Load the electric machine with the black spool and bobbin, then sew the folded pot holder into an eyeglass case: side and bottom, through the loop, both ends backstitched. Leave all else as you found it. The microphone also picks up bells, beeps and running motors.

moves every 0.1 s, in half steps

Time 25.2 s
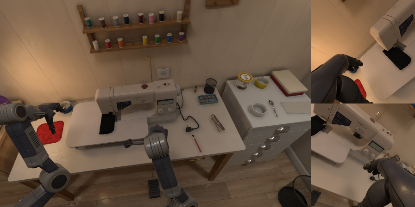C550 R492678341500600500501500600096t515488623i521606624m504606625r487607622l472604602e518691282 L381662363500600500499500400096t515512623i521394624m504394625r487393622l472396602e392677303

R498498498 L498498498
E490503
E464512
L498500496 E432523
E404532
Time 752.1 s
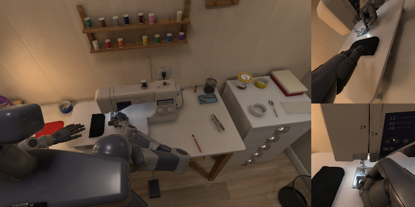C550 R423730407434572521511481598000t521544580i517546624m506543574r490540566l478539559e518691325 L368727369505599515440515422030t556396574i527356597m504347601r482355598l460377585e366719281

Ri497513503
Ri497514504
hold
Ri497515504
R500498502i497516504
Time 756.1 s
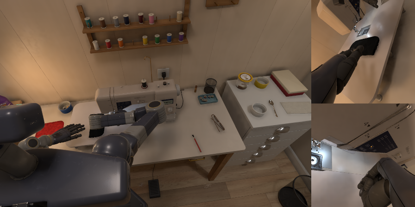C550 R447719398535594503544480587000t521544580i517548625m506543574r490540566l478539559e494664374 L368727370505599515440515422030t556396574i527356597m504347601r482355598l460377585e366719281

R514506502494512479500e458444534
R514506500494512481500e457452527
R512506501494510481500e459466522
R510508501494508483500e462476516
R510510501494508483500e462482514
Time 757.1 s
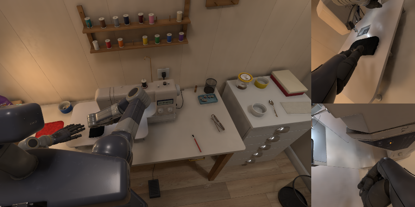C550 R454724399561578486552473581000t521544580i517548625m506543574r490540566l478539559e474650383 L368727370505599515440515422030t556396574i527356597m504347601r482355598l460377585e366719281

R504502500499504492500
hold
hold
hold
R496496498503502506500e502492500
R494492497509504511500e502482500
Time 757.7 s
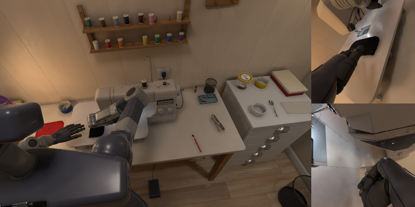C550 R454724399562577486553472580000t521544580i517548625m506543574r490540566l478539559e472649384 L368727370505599515440515422030t556396574i527356597m504347601r482355598l460377585e366719280

R492488495511504511500e502480500
R493486493511506511500e502480498
R491488495513506513500e498476500
R491490495513506513500e496470500
R489488495513506513500e492466499
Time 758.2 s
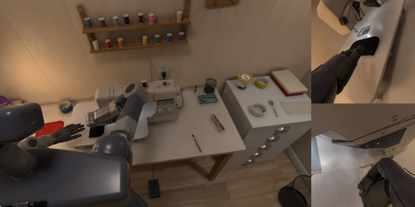C550 R451721398551585492561470574000t521544580i517548625m506543574r490540566l478539559e472642384 L368727370505599515440515422030t556396574i527356597m504347601r482355598l460377585e366719281

R489488495514508516500e494468497
R486488496516508518500e502476498 Le502494498
R486490496516508518500
R487492494516508518500
R484494496518510520500
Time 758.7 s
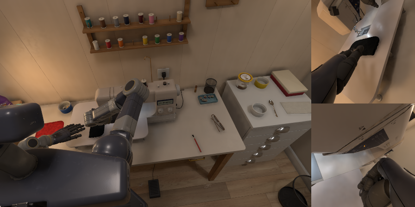C550 R447719398536593502571471565000t521544580i517548625m506543574r490540566l478539559e473637383 L368727370505599515440515422030t556396574i527356597m504347601r482355598l460377585e366719281

R482494496518510520500
R482494496520510520500
R484496496520510522500
R482498498520510522500e508504499
R482500498520510520500e502506500
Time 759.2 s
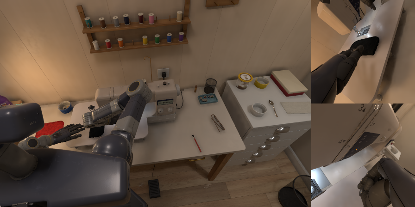C550 R441718398517597517582477552000t521544580i517548625m506543574r490540566l478539559e476639382 L368727370505599515440515422030t556396574i527356597m504347601r482355598l460377585e366719281

R480502500520508520500e504510500
R480502500520508522500e504514498
R482502502520510520500 Le498502504
R482502502518510518500e510532501
R482504502516508518500e525568495 Le500496498
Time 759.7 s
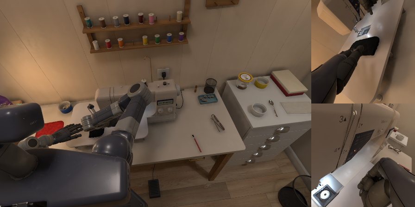C550 R435719399500594534590485541000t521544580i517548625m506543574r490540566l478539559e477644382 L368727370505599515440515422030t556396574i527356597m504347601r482355598l460377585e366718280

R484506502516506518500e532586487
R485504504516506516500e526584483
R485504504514508516500e516574482
R486506502513508513500e510568481
R485508504513506513500e506560481
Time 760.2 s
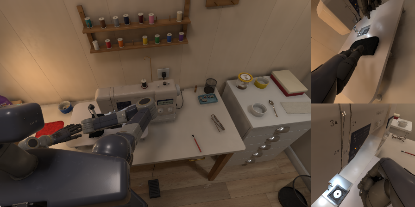C550 R430720401489588546594494533000t521544580i517548625m506543574r490540566l478539559e483666378 L368727370505599515440515422030t556396574i527356597m504347601r482355598l460377585e366719281

R487508505513504511500e506552481
R488508503511504511500e502548480
R488506503511504511500e500544482
R492504501e499526488
hold
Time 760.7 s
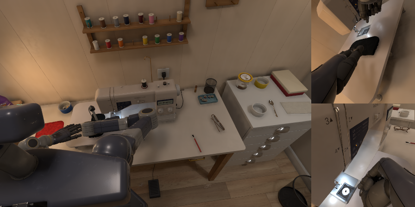C550 R427722403483582554596501529000t521544580i517548625m506543574r490540566l478539559e484677373 L368727370505599515440515422030t556396574i527356597m504347601r482355598l460377585e366719281

hold
hold
hold
R500498498t500500507i499508502
Rt498492528i498523504
Rt496469542i498543502
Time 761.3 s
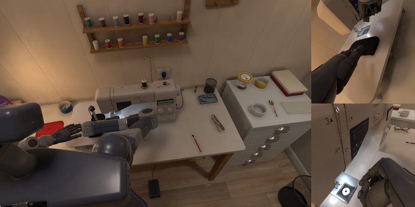C550 R427722403483582554596501529000t520541600i515564628m506543574r490540566l478539559e484677373 L368727370505599515440515422030t556396574i527356597m504347601r482355598l460377585e366719280

Rt495447533i498541499l501500500
Rt496454514i500533495
Rt499477501
Rt500491498
Rt500496499
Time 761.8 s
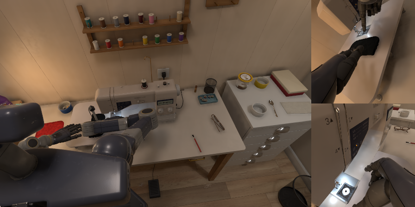C550 R427722403483582554596501529067t516491624i515603625m506543574r490540566l478539559e484677373 L368727370505599515440515422030t556396574i527356597m504347601r482355598l460377585e366719280

hold
Rt499505501i500496501
R498500502t500513501i500488501
R497502506t500514501i500488500
R495502508i500492498
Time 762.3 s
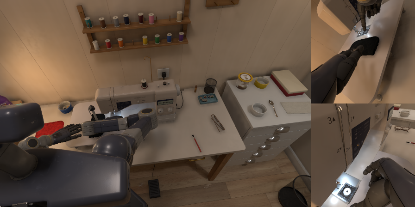C550 R427723404483582554596501529050t516502625i515590626m506543574r490540566l478539559e484677373 L368727370505599515440515422030t556396574i527356597m504347601r482355598l460377585e366719280

R495502508t500505496i500491487
R495504508t500508491i501489483
R493504509502502502500t500512483i501492485
R493506509t500508487
R493506509500500500500t500503492
